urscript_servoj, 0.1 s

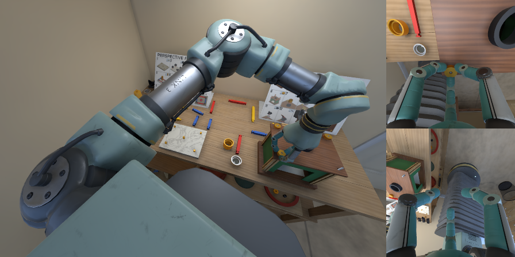R joints 4 124 -8 108 -68 89 -19, 336 -428 322, 0 29 -96, -100 0 0, 49, tips 0 -33 147, 28 16 147, -28 16 146. L joints 106 -2 -108 84 -97 87 10, 466 -90 180, 0 0 -100, 70 -72 0, 20, tips 0 18 146, 16 -9 146, -16 -9 146. Torso joints 329. Base. Head 35 50. Camera 89 41 599, 52 37 -77, 57 -82 0
servoj([0.0701, 2.1589, -0.1339, 1.8903, -1.1787, 1.5532, -0.3299]) # right
rq_move(167) # right
set_thumb([0.000, -0.033, 0.147]) # right
set_index([0.028, 0.016, 0.147]) # right
set_middle([-0.028, 0.016, 0.146]) # right
servoj([1.8585, -0.0391, -1.8906, 1.4740, -1.6912, 1.5269, 0.1716]) # left
rq_move(219) # left
set_thumb([0.000, 0.018, 0.146]) # left
set_index([0.016, -0.009, 0.146]) # left
set_middle([-0.016, -0.009, 0.146]) # left
set_torso([0.329])
set_base([0.000, 0.000, 0.0000])
set_head([0.6112, 0.8742])

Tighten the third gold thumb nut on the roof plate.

servoj([0.0729, 2.1589, -0.1353, 1.8921, -1.1790, 1.5530, -0.3290]) # right
rq_move(166) # right
set_thumb([0.000, -0.032, 0.147]) # right
servoj([1.8725, -0.0401, -1.9071, 1.4810, -1.6635, 1.5053, -0.5256]) # left
rq_move(246) # left
set_thumb([0.000, 0.009, 0.142]) # left
set_index([0.005, -0.002, 0.140]) # left
set_middle([-0.004, -0.004, 0.140]) # left
set_base([0.000, 0.000, 0.0001])
